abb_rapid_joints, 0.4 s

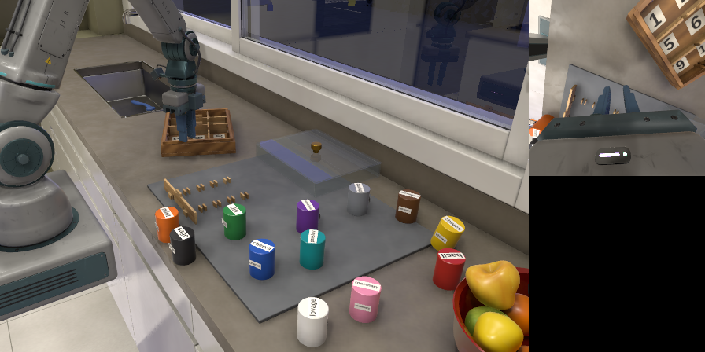R joints -8 24 19 116 -12 41 -83, 465 177 107, 0 0 -100, 89 45 0, 23. Torso joints 613. Base. Camera 12 -847 563, 49 74 -46, 83 -56 0
MoveAbsJ [-8.0,24.4,18.8,116.2,-11.5,41.0,-82.8], vmax, fine, tool0;
g_MoveTo 22.5;
Set_torso [612.7];
Set_base [0.0,0.0,0.0];

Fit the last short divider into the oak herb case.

MoveAbsJ [-0.4,14.7,15.4,131.5,-6.8,34.5,-79.7], vmax, fine, tool0;
g_MoveTo 26.5;
